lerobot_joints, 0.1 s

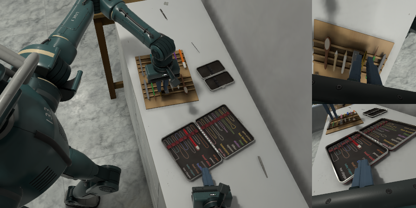R joints 63 8 -71 47 -52 64 -88, 536 100 818, -19 90 -39, 98 21 1, 0. L joints 116 85 -123 120 88 -83 -32, 351 385 849, 1 0 -100, -92 -40 -1, 12. Torso joints 310. Base. Camera 422 -244 1747, -8 52 -85, 99 16 1
{"right_j1.pos": 62.8, "right_j2.pos": 7.5, "right_j3.pos": -70.7, "right_j4.pos": 47.0, "right_j5.pos": -51.8, "right_j6.pos": 64.0, "right_j7.pos": -88.0, "right_grip.pos": 0, "left_j1.pos": 116.3, "left_j2.pos": 85.4, "left_j3.pos": -123.0, "left_j4.pos": 120.3, "left_j5.pos": 88.0, "left_j6.pos": -82.6, "left_j7.pos": -31.9, "left_grip.pos": 11, "t1.pos": 309.5, "forward.pos": 0.0, "left.pos": 0.0, "turn_left.pos": 0.0}

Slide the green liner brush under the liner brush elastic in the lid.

{"right_j1.pos": 62.8, "right_j2.pos": 7.3, "right_j3.pos": -71.1, "right_j4.pos": 46.3, "right_j5.pos": -52.2, "right_j6.pos": 64.1, "right_j7.pos": -88.0, "right_grip.pos": 0, "left_j1.pos": 115.9, "left_j2.pos": 93.0, "left_j3.pos": -122.2, "left_j4.pos": 124.1, "left_j5.pos": 85.1, "left_j6.pos": -85.4, "left_j7.pos": -37.2, "left_grip.pos": 11, "t1.pos": 309.2, "forward.pos": -0.1, "left.pos": 0.0, "turn_left.pos": 0.0}
